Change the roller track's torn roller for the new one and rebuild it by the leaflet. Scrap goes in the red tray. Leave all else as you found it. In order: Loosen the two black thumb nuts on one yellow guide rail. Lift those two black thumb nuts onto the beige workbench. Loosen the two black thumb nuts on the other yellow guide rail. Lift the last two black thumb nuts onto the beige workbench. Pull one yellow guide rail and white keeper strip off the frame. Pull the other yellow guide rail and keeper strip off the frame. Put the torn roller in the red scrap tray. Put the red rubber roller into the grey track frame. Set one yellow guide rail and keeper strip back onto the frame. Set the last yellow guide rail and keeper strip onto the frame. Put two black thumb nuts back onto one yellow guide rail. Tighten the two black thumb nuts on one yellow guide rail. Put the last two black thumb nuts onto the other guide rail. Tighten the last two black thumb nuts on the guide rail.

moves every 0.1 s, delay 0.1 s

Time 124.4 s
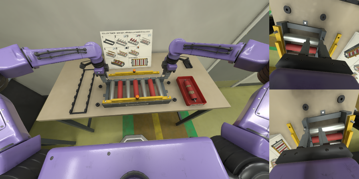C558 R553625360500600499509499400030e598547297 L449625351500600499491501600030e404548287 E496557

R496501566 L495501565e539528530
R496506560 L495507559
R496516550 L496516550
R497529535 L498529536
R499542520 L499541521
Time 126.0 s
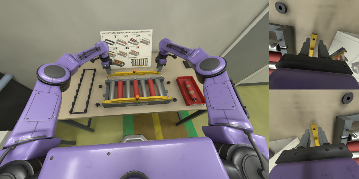C558 R550644390500600500509500400030e574568312 L446644380500600500491500600030e425570301 E496557

R500519500 L500519499
R499523500 L500523500
R499524500 L500524500
R500521499 L500521500
R500515500 L500515500
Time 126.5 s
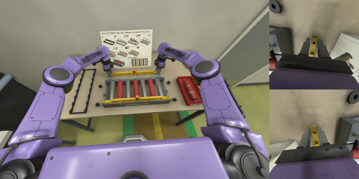C558 R550652389500600500509500400030e572572312 L446652380500600500491500600030e426574302 E496557

R500509500 L500509500
R500504500
hold
hold
hold
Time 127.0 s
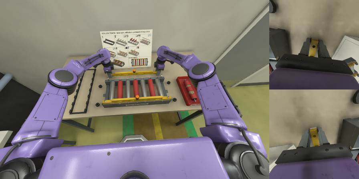C558 R550656389500600500509500400030e571575312 L446656380500600500491500600030e428577302 E496557

R500500500500500500470 L500500500500500500470
hold
hold
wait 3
R500496500 L500496500
R500490500 L500490500
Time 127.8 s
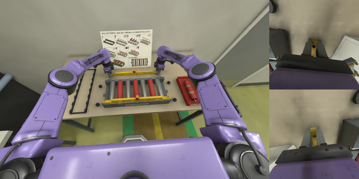C558 R550656390500600500509500400020e571575312 L446656380500600500491500600020e428577302 E496557

R500476500e508489499 L500477500
R500463499 L500463499e490481498
R500449499 L500450499
R500442498 L500443498
R500441494 L500442494
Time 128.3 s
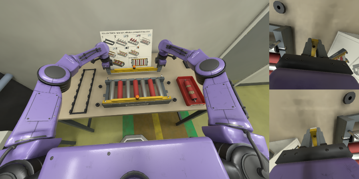C558 R550643389500600500509500400020e574569311 L446643380500600500491500600020e425571301 E496557

R501447488 L501447488
R502460475 L502460475
R503474462 L503474462e464468480
R503488450 L503487451e458473476
R503497446 L503497447
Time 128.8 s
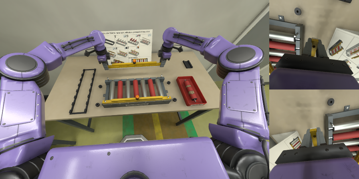C558 R551625380500600501509501400020e583554306 L447625371499600501491499600020e416555296 E496557

R503506454e534488478 L503506454
R502512466e524498486 L502512466
R501514481 L502514481
R500513492 L501513493
R500508498 L500508498
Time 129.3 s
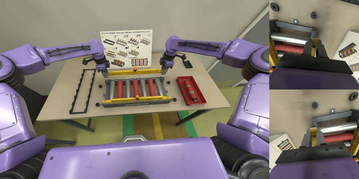C558 R552628365501600500508500400020e597548298 L448628356499600500491500600020e404549288 E496557

hold
hold
hold
hold
R500501499 L500500500500500498500
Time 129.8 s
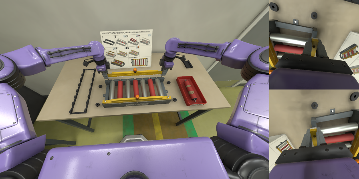C558 R552629365501600500508500400020e597549298 L448629356499600500491500600020e404550289 E496557

R500502499 L500502499
R500505499 L501505499
R500508499500499502500 L501507499
R500509499 L501508499
R500509499 L501509499
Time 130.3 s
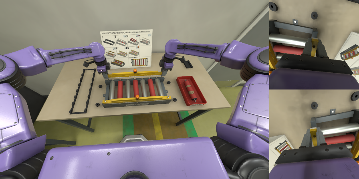C558 R552632364500600500508500400020e597550299 L448632355499600500491500600020e404551289 E496557

R500507499 L500507499
R500504499 L500505499
hold
R500500499
L500499500
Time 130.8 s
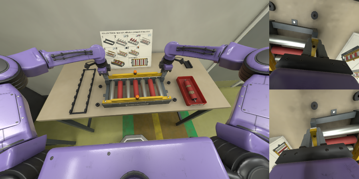C558 R552634364500600500509500400020e597550299 L448634355500600500491500600020e404552289 E496557

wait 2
R500502500 L500502500
R500505500 L500505499
R500511500 L500511499
R500514500 L500514500
R500514499 L500514500
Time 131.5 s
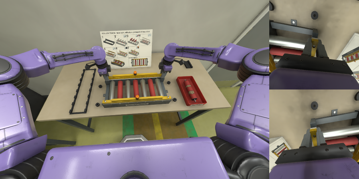C558 R552637365500600500509500400020e597551300 L448637355500600500491500600020e404552290 E496557

R500511499 L500511500
hold
R500502499 L500502499
hold
hold
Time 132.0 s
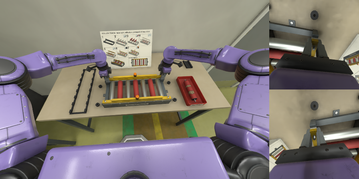C558 R552641364500600500509500400020e596553301 L448640355500600500491500600020e405554291 E496557

hold
R500501500500500501511 L500501500500500499511
hold
hold
hold
R499499499500500500500 L500499500
